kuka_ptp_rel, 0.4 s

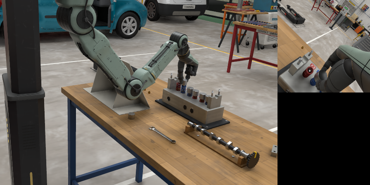R joints -14 34 95 5 -93 -6, 716 201 1016, 0 0 -100, 92 38 0, 15, tips 21 32 149, 21 78 150, 8 54 76, -13 52 67. Torso joints 656. Base. Camera -233 -1195 1549, 41 84 -35, 91 -42 7

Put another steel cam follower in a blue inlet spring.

PTP_REL {A1 0.28, A2 -0.20, A3 0.06, A4 0.17, A5 0.13, A6 -0.22}
GRIP(0.5)
